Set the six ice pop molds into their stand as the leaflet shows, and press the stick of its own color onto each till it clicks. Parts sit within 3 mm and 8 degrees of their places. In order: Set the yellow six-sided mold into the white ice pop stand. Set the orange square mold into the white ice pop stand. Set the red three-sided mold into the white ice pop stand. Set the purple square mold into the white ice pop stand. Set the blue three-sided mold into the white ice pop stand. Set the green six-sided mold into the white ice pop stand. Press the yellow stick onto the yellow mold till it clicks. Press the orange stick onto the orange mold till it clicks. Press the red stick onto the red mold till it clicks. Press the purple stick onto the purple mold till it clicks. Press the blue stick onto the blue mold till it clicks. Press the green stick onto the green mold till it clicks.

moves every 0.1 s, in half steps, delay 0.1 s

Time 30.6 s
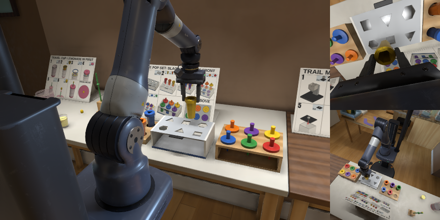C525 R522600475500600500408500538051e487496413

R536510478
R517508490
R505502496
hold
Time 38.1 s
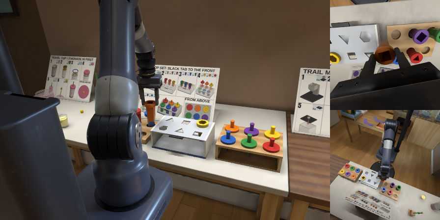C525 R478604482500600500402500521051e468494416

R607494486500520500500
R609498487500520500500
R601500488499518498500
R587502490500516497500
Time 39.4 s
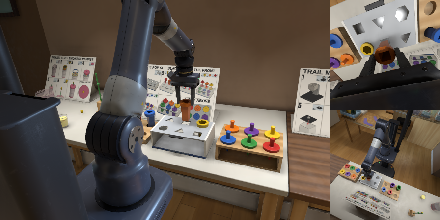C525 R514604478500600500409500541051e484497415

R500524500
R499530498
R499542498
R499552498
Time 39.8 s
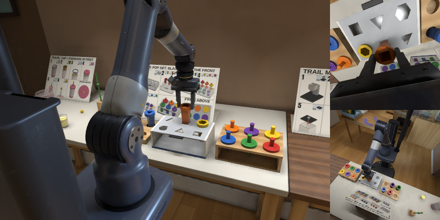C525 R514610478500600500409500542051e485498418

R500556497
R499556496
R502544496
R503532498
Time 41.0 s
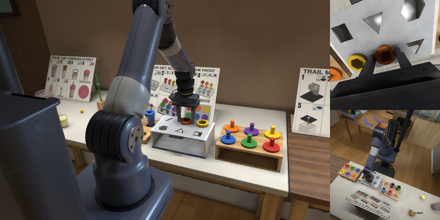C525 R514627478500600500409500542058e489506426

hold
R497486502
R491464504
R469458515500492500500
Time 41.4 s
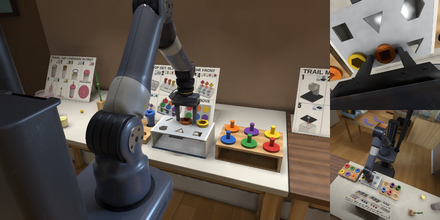C525 R514625479500600500409500542066e489506426

R438468533500480500500
R417484546500470500500
R412494550500466500500
R414500548500466500500
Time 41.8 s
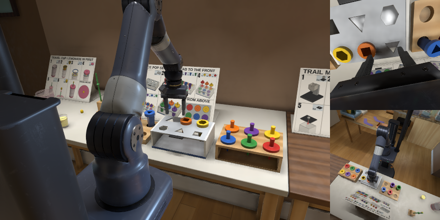C525 R500619487500600500403500526066e482503426

R409498549501468502500
R410496549501468502500
R409492552500466500500
R409492552500466500500
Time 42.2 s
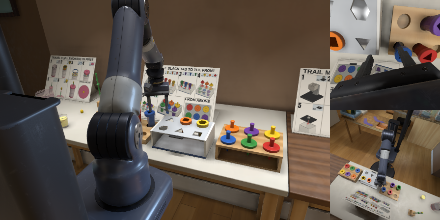C525 R481619498500600500400500502066e473506432

R410496549501468502500
R416498544501468502500
R425500540501466502500
R441500531501468502500
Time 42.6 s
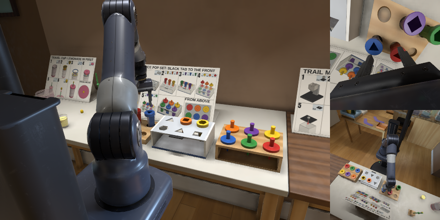C525 R462618509500600500403500477066e463511438

R458498521500468500500
R477498509500474500500
R492498503
hold
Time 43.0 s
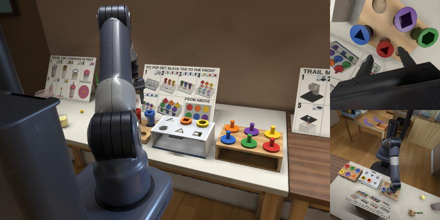C525 R454618513500600499410500457066e459515441

hold
hold
R500524497
R500546497
R502548496500498500500
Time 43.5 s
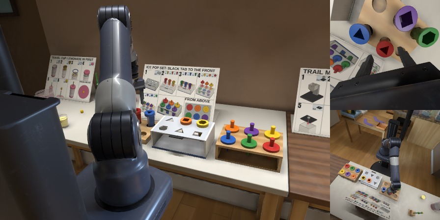C525 R454620513500600500410500457066e458516442

R502532496
R502514496
hold
hold
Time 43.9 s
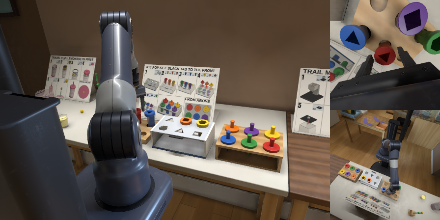C525 R454628513500600500410500456066e458519445

R502498499501500502473
hold
R502498496
hold
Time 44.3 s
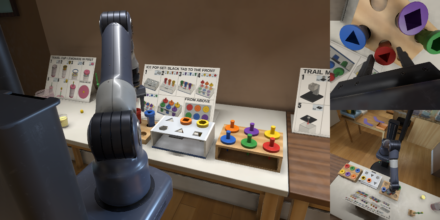C525 R454628513499600500410500456056e459519445

hold
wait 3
R500472500
R502444499500504500500
R505420494500516500500
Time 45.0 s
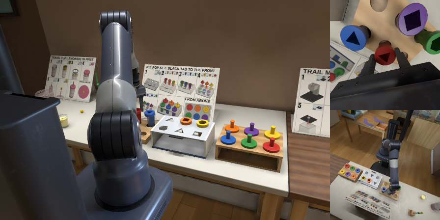C525 R454626513499600500410500456051e459518444

R513410488500530500500
R529406481500538500500
R543418474500538500500
R560446461500538500500
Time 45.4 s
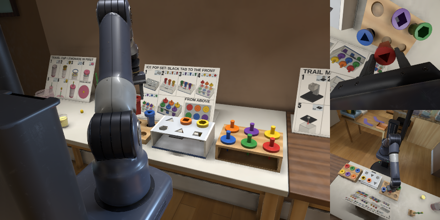C525 R457608511500600501403500474051e460509436

R576474452499538498500
R583492447499538498500
R584496446500538500500
R583498444500538500500
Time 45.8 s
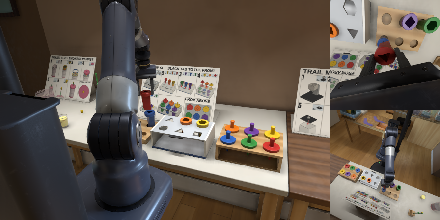C525 R472601502500600500400500503051e467502427

R583500447500538500500
R576504452500538500500
R566506459500536500500
R546510468499522498500
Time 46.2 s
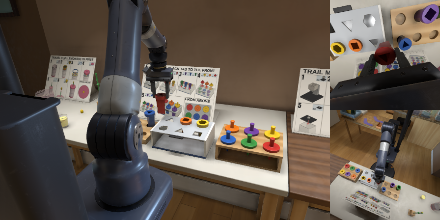C525 R489601491500600501405499532051e474498420

R529512479
R513508488
R504502495500500500500
hold
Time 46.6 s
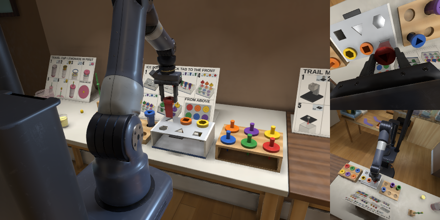C525 R496604486500600500409500541051e477497419

hold
hold
R502508499
R502516499
R503524500
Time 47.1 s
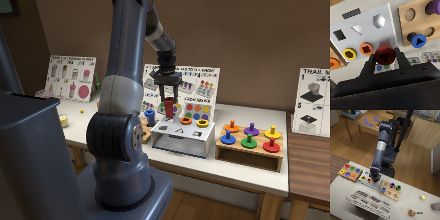C525 R496605486500600500409500541051e477497419

R502528499
R500542497
R500554497
R502560496
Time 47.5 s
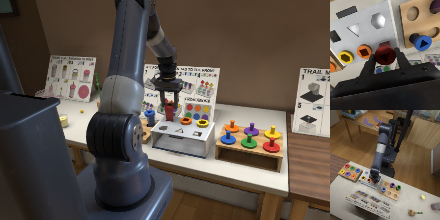C525 R497613486500600500409500541051e478500423

R502556496
R500544497
R502532499
R502522496500500500500
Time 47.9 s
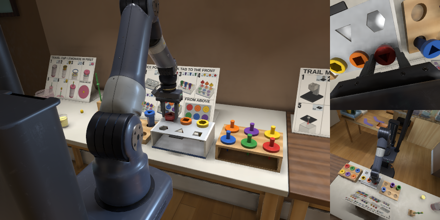C525 R496624486500600500409500541051e480505429

R502514496
R502506496
hold
hold
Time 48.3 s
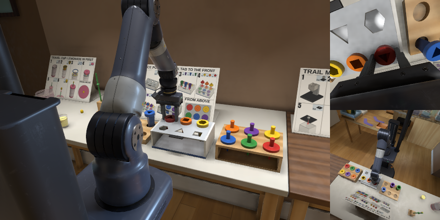C525 R496627486500600501409499541051e481506430

hold
R502498496499500498515
hold
hold
hold
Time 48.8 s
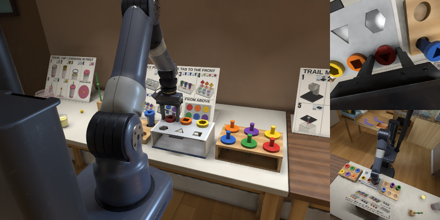C525 R497627486500600500409500541065e481506430

R500498497
hold
R497486500
R493464500
R471456504501508502500
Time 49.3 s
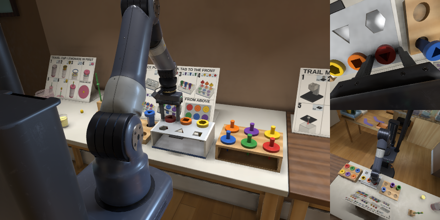C525 R496625486500600500409500541066e480506430

R438468506501520502500
R416484507500530500500
R409492507500532500500
R408494510500532500500
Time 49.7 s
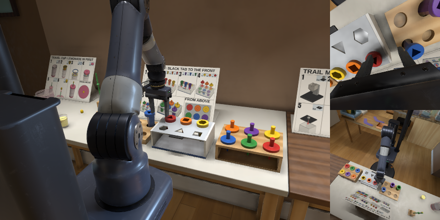C525 R482619488500600500417500555066e474502427

R409494512500532500500
R409496512501532502500
R409500512501532502500
R413502510500532503500
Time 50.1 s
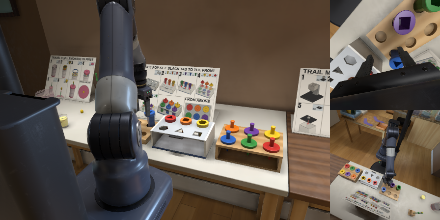C525 R463619491500600501432500574066e464502428

R423502510498532501500
R438500506500526500500
R458500504
R476498501
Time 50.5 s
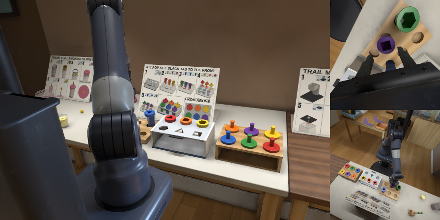C525 R447619493501600500449500586066e456504430

R490498500501500502500
R499498498
hold
hold
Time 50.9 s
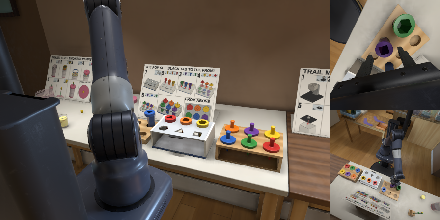C525 R445619493500600500449500586066e454504430

R502518496
R502538493
R502540496
R502530499
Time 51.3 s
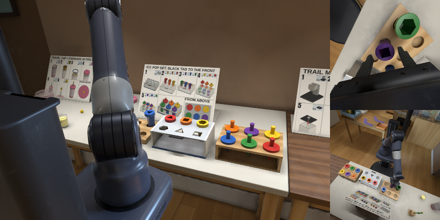C525 R445625492500600500449500586066e454506432

R502514499
hold
R500498497
R500498497500500500473
hold
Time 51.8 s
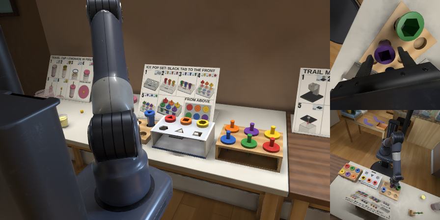C525 R445628493500600500449500586066e454508434

hold
hold
hold
hold
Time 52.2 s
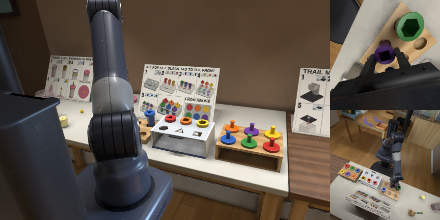C525 R445628493500600500449500586051e454508434

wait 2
R502472499
R506442498500498500500
R525422487500492500500
R547420473500484500500
R569436462500480500500
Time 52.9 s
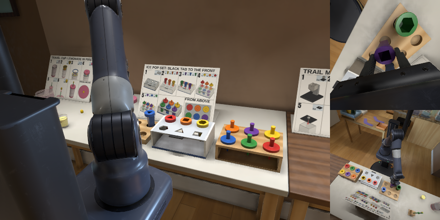C525 R447617492500600500447500585051e455503428

R582454457500480500500
R591468455498480501500
R594474453499480498500
R596480452499480498500
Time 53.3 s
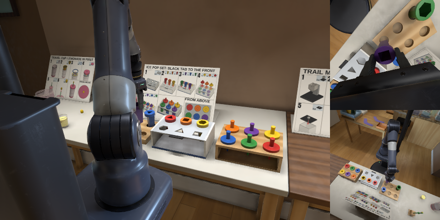C525 R463606483499600501434499576051e464495417

R593484451499480498500
R595490447500480500500
R595492447500480500500
R598496448499480498500
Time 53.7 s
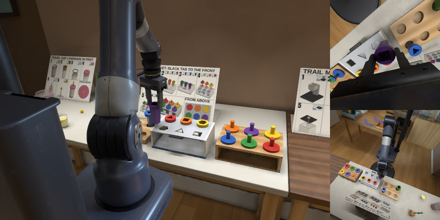C525 R484603473499600501424499565051e471491409

R596498452499480498500
R602500453499480498500
R602500453500480497500
R592498457500480497500
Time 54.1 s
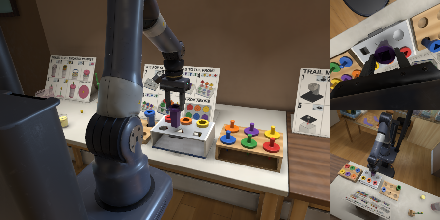C525 R505603462499600500415499552051e478490403

R576496464499482498500
R555500474499488498500
R537502483
R518500491
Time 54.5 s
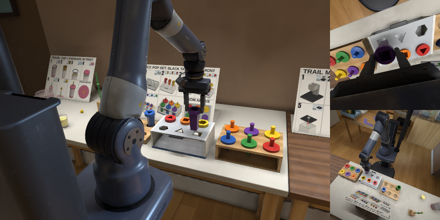C525 R522602455500600500409500541051e484490401

R505498496500500500500
hold
R499500498
hold
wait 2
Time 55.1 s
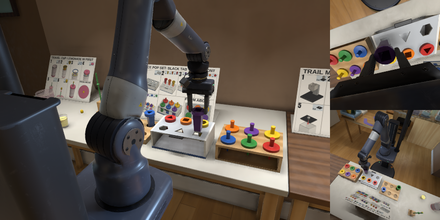C525 R524603453500600500409500541051e485490401

R500500500
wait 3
R497512500
R494524499
R496530501
